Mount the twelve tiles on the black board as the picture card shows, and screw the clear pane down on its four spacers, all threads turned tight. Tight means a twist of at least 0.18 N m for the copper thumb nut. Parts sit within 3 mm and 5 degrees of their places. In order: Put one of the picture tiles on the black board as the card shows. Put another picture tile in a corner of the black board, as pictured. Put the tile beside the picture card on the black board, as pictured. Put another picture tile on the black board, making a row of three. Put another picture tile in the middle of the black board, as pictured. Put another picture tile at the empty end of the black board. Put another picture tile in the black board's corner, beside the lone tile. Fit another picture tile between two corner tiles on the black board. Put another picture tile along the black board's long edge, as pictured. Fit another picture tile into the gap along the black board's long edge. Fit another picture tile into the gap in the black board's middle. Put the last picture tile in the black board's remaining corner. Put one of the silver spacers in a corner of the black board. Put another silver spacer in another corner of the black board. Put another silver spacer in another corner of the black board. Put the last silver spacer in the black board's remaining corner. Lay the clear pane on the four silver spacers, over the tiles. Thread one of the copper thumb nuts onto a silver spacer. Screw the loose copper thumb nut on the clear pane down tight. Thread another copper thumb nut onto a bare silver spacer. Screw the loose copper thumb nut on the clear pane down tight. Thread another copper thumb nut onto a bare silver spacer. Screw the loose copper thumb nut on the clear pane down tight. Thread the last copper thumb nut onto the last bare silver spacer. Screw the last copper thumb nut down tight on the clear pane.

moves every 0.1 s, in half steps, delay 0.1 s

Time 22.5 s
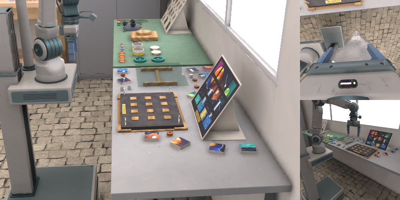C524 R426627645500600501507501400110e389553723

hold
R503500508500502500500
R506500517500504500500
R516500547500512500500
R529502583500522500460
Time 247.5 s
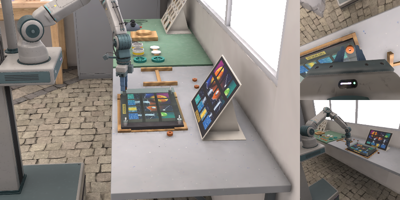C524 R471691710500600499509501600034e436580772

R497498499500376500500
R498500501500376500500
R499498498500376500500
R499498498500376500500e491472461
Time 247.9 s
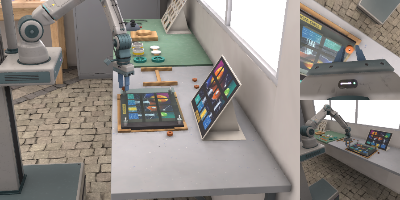C524 R471691710501600499428501569034e434573765

R499498498502376499500
R497500499501376502500
R499498498500376500500
R500498500500376500500
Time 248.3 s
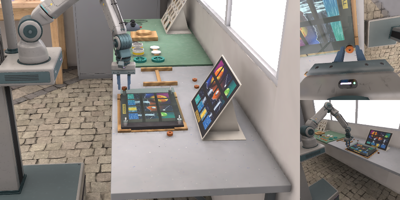C524 R471691710500600500401500487034e432567756

R497498499500376500500e489480455
R497500499500376500500
R497500499500376500500
R497498499500376500500
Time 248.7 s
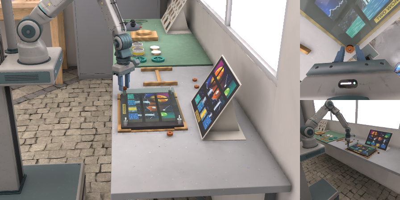C524 R471691710500600500448500415034e429563746

R497498499501376502500
R498500501501376502500
R499500498500378500500e487492458
R497500499502378499500
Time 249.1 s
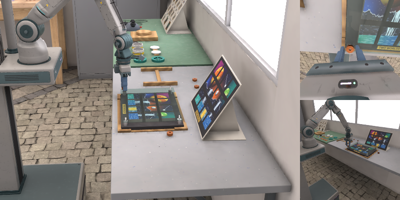C524 R471691710499600500534501406034e427560736

R497498499502376499500
R497498499500376500500
R497500499500376500500
R498500501500378500500e489500462
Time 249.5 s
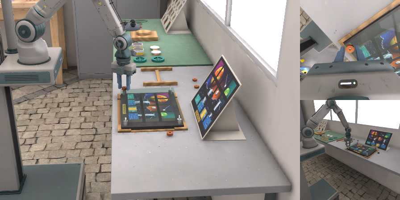C524 R471690710499600500595501467034e424559727

R499500498500380500500
R497500499500398500500
R497500499502422499484
R498500501502456499500
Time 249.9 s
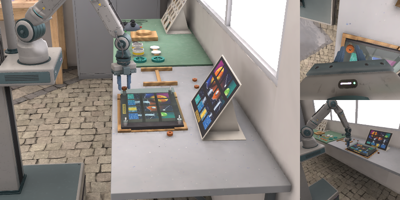C524 R471691710499600499590501544033e421559719

hold
hold
R497500499500502500492
hold
hold
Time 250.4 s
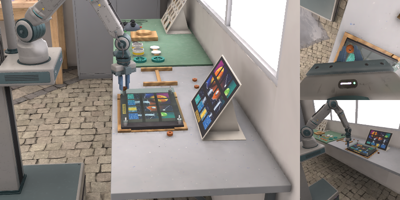C524 R471691710499600500583501555023e421559716

R497500499500530500500
R497500499500562500500
R497500499500592500500
R497500499500610500500e515496548
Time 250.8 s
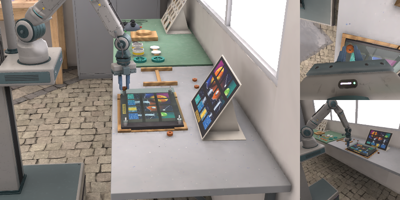C524 R471691710499600500596501529023e421559718

R497500499500620500500
R497500499500622500500
R498500501498622501500
R498500501498622501500
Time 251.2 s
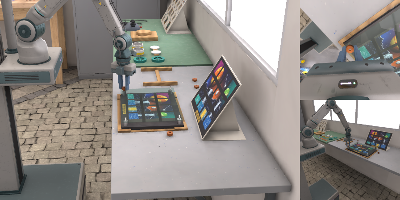C524 R471691710500600501584501446023e424559727

R498500501500624500500
R497500499500624500500
R497500499500622500500
R497500499500622500500
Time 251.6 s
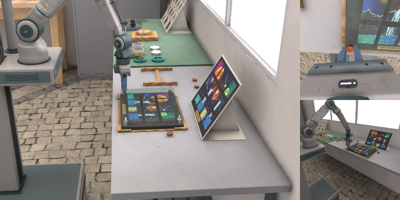C524 R471691710500600501511501401023e427560736

R498500501500622500500e515516554
R498500501500624500500
R497500499500624500500
R497500499500622500500
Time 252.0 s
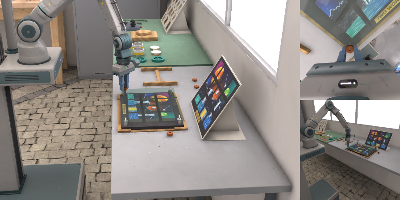C524 R471691710501600501430501428023e429563747

R497500499500622500500
R499498498500622500500
R497498499500622500500e513530550
R497498499500624500500
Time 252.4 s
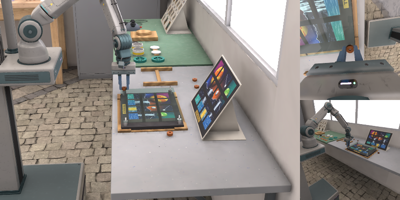C524 R471691710501600500400501508023e432567756

R497498499500624500500
R498498501500622500500
R497498499500622500500
R497498499500624500500e509536539
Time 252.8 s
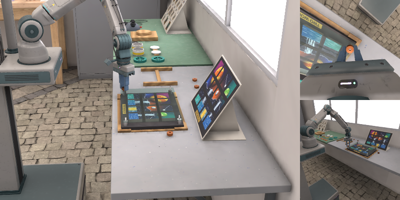C524 R471691710501600500443501582023e434573765

R497498499500624500500
R498498501500624500500
R498498501500624500500
R498500501500620500500e507534532
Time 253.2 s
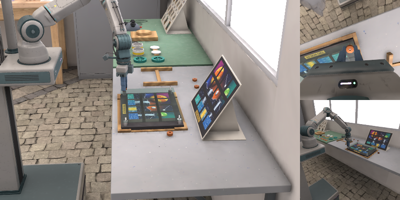C524 R471691710500600499528501596023e436580772

R498500501500602500500
R498500501500580500500
R498500501500546500500
hold
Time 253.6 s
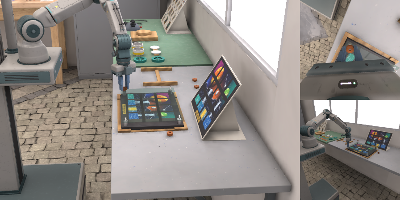C524 R471691710500600499582501557023e437586777

hold
hold
R498500501500474500515
R496500501500444500511e497490492
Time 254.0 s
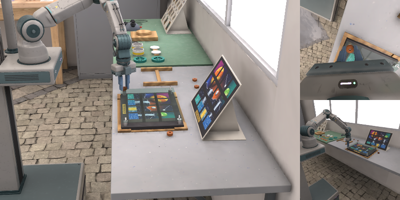C524 R471691710500600499583501556023e437586777

R497500499500412500500
R497500497500390500500
R499498496500378500500
R497498499500376500500e494470470
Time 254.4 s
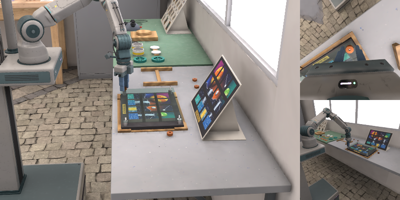C524 R471691710500600499531501595034e436582774

R498498501500376500500
R498500501500376500500
R497500499500376500500
R497500497500376500500e492472465
